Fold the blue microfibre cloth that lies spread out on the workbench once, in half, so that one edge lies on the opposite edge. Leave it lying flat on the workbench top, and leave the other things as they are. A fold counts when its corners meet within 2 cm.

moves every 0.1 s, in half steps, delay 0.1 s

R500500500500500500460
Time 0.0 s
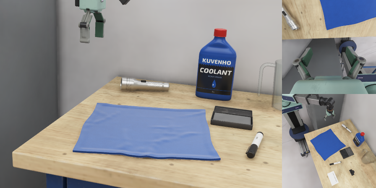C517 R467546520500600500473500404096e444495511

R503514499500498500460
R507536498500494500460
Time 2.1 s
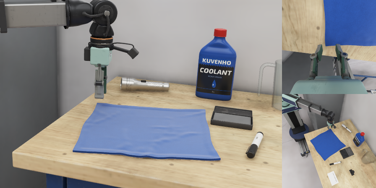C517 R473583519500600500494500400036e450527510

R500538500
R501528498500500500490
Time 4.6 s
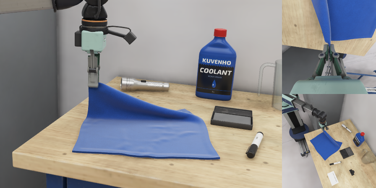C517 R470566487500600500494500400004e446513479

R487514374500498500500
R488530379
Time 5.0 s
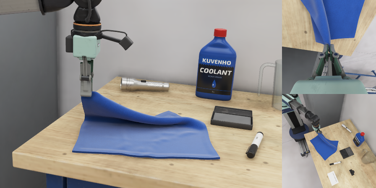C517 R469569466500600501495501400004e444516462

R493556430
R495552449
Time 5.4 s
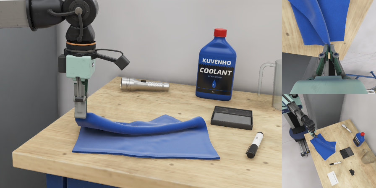C517 R468578455500600500496500400004e443523454

hold
hold
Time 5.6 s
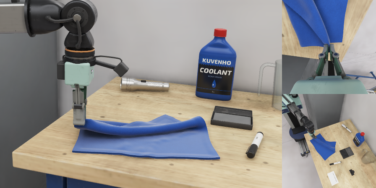C517 R467579454500600500496500400004e443524453

hold
hold
R500500500
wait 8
R500520494
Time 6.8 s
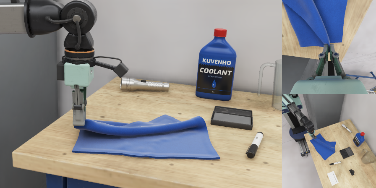C517 R467579454500600500496500400004e443524453

R498536487
R497544484
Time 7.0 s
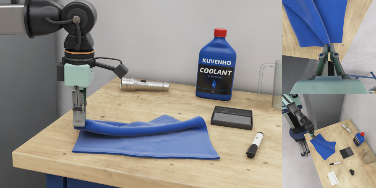C517 R467581453500600500496500400004e443526453

R498538487500500500540
R498522493500500500540
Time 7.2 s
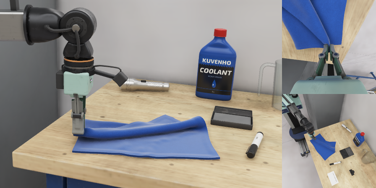C517 R467584452500600500496500400004e442528452

R499510496500500500540
R501500498500500500540
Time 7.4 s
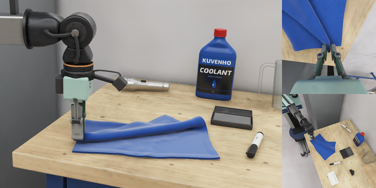C517 R467586451500600500496500400021e442530451

R500492500500498500538
R501474503500494500500
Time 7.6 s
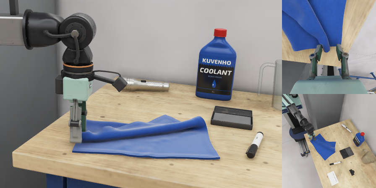C517 R467586451500600500496500400053e442530451

R506458506500486500500
R521442518500478500500
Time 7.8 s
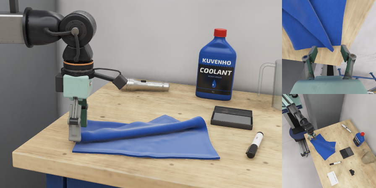C517 R467583452500600500499500400070e442527451

R540438536500470500500
R563450556500464500500
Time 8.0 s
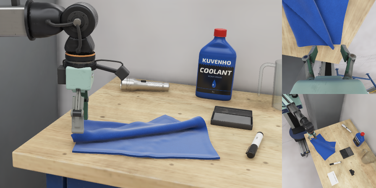C517 R469579453500600500504500400070e443525452

R582470574500460500500
R594486582500458500500
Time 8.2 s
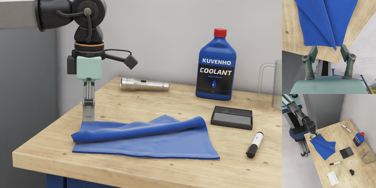C517 R474575458500600500514500401070e448521455

R599496586500458500500
R599502586500458500500
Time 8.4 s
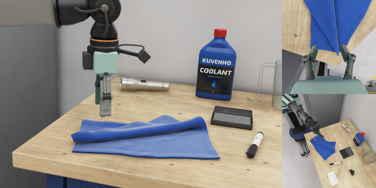C517 R482574464500600500526500403070e455519461

R598506588500458500500
R598510588500456500500
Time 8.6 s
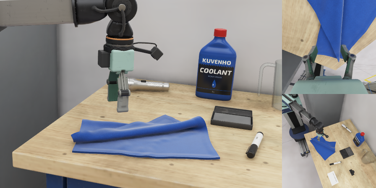C517 R492574473500600500540500408070e467519470

R598514588501456498500
R597520585501456498500
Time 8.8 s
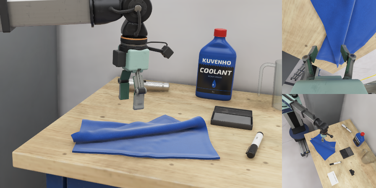C517 R500575480500600500551500414070e476520477

R595526585501458498500
R587530578500462500500
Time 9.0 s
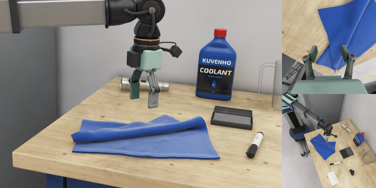C517 R506577486500600500559500419070e479521480

R577530570500466500500
R562526554500472500500
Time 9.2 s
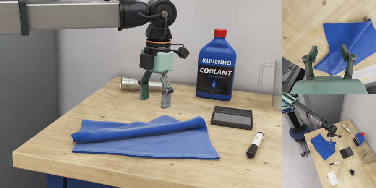C517 R515580494500600499569500428070e490524489

R547520542503478499500
R529514527503486499500
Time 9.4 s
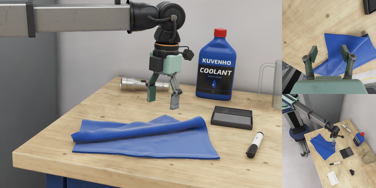C517 R518581497500600499573500432070e493525491

hold
R505502504500498500500
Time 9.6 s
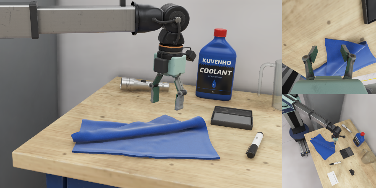C517 R521582499500600500576500435070e496526494

hold
hold
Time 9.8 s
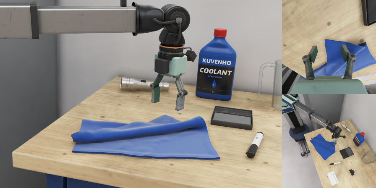C517 R521582499500600500576500435070e496526494

R500514500500504500466
R499528502500508500500
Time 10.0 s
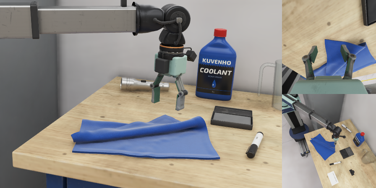C517 R521583499500600500576500435070e496527494

R499540504500510500500
R499542504500510500500
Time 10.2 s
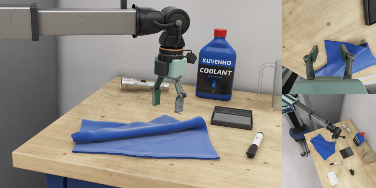C517 R521586499500600500574500433045e496530494

R499534502500508500500
R500526500500508500490
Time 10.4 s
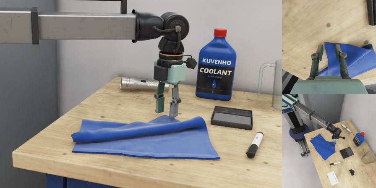C517 R521589500500600500572500431036e496532494

R503516497
R506508494500502500490
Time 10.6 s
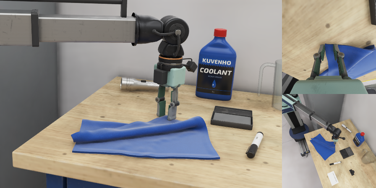C517 R521590500500600500571500430026e496533494

R510508489
R512508489500500500492
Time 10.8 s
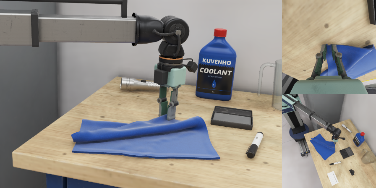C517 R521590499500600500571500430016e497533494

R513508488500500500492
R512508489500500500495
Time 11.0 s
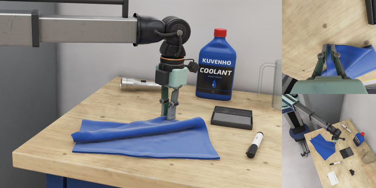C517 R522590498500600500571500430009e498533493

R510508491500500500495
hold
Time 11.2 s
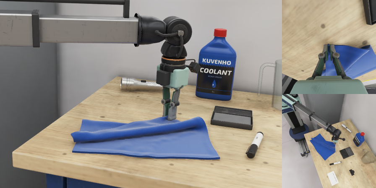C517 R523590497500600500571499430005e498533493

hold
hold
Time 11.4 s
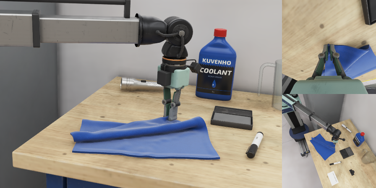C517 R523590497501600500571499429005e499533492

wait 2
R504488495500508500500
R504466489500516500500
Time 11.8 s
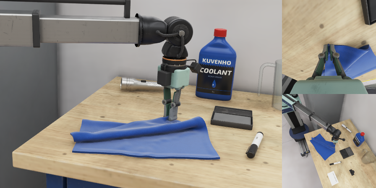C517 R523590497501600500570499429005e499533492

R509442476500526500500
R512424460500534500500
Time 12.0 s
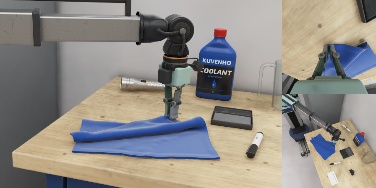C517 R524586495500600500566500425005e499530491

R522418433500542500500
R528422410501548503500
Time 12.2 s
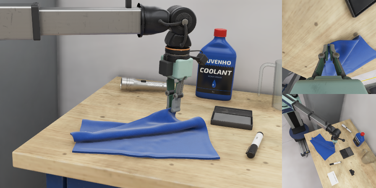C517 R525579491501600500557499418005e500524487

R533436389502552501500
R535454377500552500500
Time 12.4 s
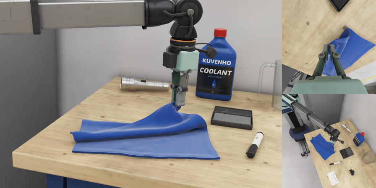C517 R527575485500600500548500412005e502521483

R540478370500554500500
R542498371498552499500
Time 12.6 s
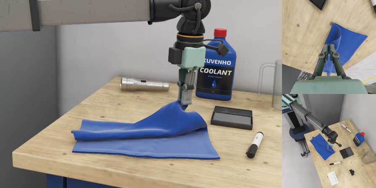C517 R531571472500600500531500405004e506516470

R540518381500550500500
R537534396498544499500
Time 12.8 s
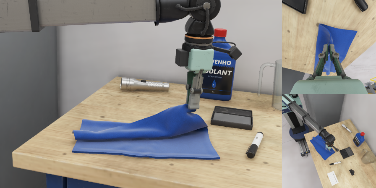C517 R534571464500600500520500402004e508516465

R531544418500538500500
R526546439500532500500
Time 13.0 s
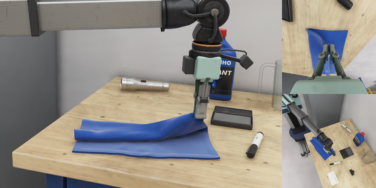C517 R537575455500600500505500400004e512520454

R515536463500522500500
hold
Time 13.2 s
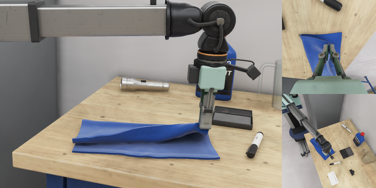C517 R539578451500600501497501400004e514523450

hold
R501500498
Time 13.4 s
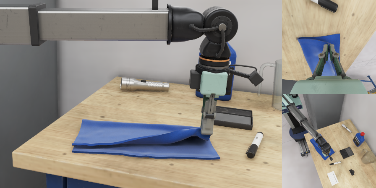C517 R539579450500600500496500400004e514523450

hold
hold
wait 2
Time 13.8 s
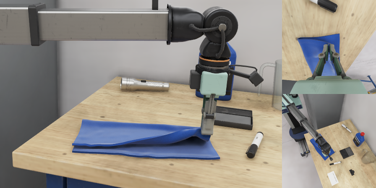C517 R539579450500600500496500400004e514524450

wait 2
R506512500
R515522501
R520532499
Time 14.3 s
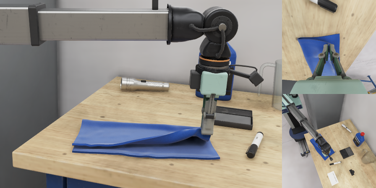C517 R540580450500600500496500400004e515525450

R522534499
R517530500
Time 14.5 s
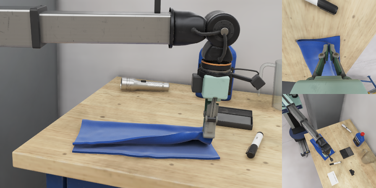C517 R541582450500600500496500400004e516526450

R515524499500500500540
R509514499500500500540
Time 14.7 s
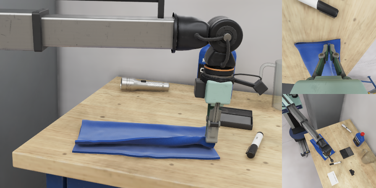C517 R543585450500600500496500400004e518528450

R504504499500500500540
R502498501500500500540
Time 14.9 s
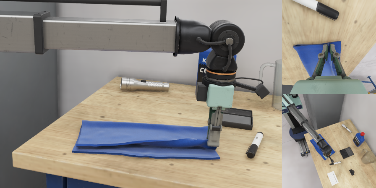C517 R544586450500600500496500400021e519530450

R500490500500500500540
R500472500500500500540
